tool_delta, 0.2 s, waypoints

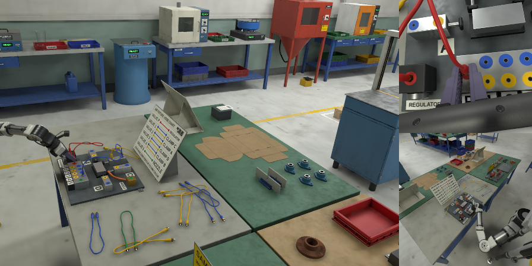R -614 915 1566, 51 79 36, 58 0 -81, 13. Base. Camera 1003, 2 43 90, 100 -5 0

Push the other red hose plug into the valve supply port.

R494500508500500500488 B500501500
